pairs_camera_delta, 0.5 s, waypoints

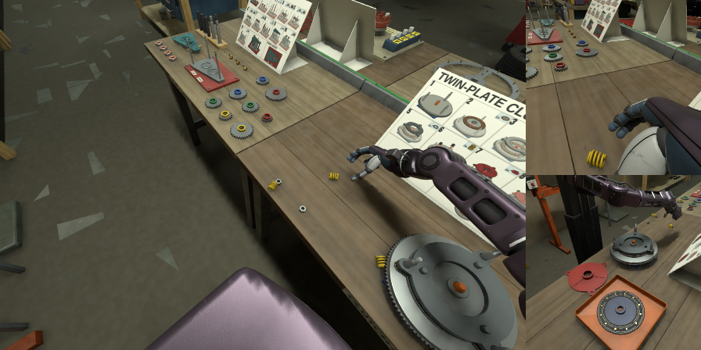R 254 -20 598, -58 45 68, 17 -75 64, 60, tips 13 3 105, 20 76 105, 6 75 105, -8 34 56, -18 33 50. Base. Head 50 55. Camera 1429, 0 -57 -82

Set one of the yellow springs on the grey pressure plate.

position x=-14 y=-6 z=+47 rotation rx=+5.7 ry=-7.2 rz=+0.9 grip=+1 thumb thumb_x=+0 thumb_y=+0 thumb_z=+0 index index_x=+0 index_y=+0 index_z=+0 middle middle_x=+0 middle_y=+0 middle_z=+0 ring ring_x=+0 ring_y=+0 ring_z=+1 little little_x=+1 little_y=+0 little_z=+0 | base forward=+0 left=+0 turn_left=+0.0
